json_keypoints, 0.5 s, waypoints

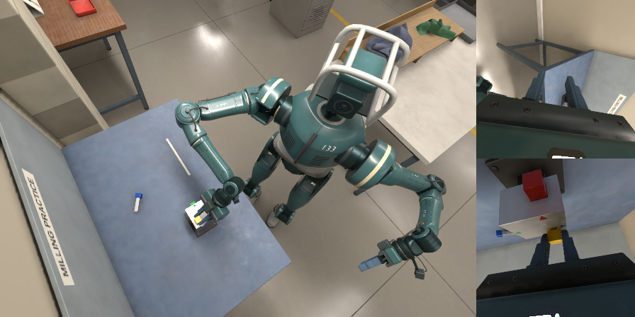R 528 -167 132, 66 -22 -72, 32 95 0, 23. L 311 396 209, 66 -31 -69, 57 -38 72, 38. Base. Camera 656 3 1092, -40 -20 -90, -60 79 9
{"right": {"points": [449.5, -139.8, 218.4, 521.6, -186.9, 132.1, 535.4, -146.3, 132.1]}, "left": {"points": [231.8, 432.8, 291.2, 327.2, 384.4, 229.6, 293.9, 406.7, 187.7]}, "base": [0.0, 0.0, 0.000]}

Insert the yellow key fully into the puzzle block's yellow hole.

{"right": {"points": [448.3, -139.5, 211.4, 524.1, -175.8, 125.1, 530.5, -156.8, 125.1]}, "left": {"points": [231.7, 432.9, 291.2, 327.1, 384.5, 229.6, 293.8, 406.7, 187.7]}, "base": [0.0, -0.2, 0.000]}
